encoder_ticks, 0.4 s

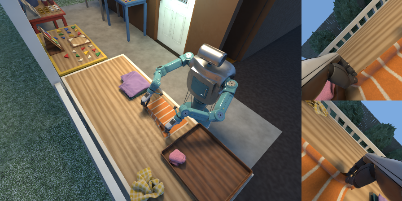R joints 87 20 -56 73 37 -80 43, 723 -140 865, 5 0 -100, 100 -2 5, 0, tips 15 37 124, 20 51 126, 2 47 124. L joints 87 24 -57 73 40 -77 39, 728 168 865, 5 0 -100, -100 1 -5, 0, tips 13 -37 124, 20 -50 125, 5 -51 125. Torso joints 161. Base. Camera 1242 539 1970, -41 -48 -77, -79 61 4
3034,2273,1407,2883,2465,1141,2532,0,15,37,124,20,51,126,2,47,124,3041,2317,1397,2879,2506,1176,2493,0,13,-37,124,20,-50,125,5,-51,125,161,0,0,2048

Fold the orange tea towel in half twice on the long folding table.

3056,2239,1410,2793,2482,1159,2492,0,18,64,112,19,34,117,4,40,120,3047,2303,1397,2844,2513,1185,2475,0,18,-63,112,19,-32,117,5,-42,120,161,0,0,2048
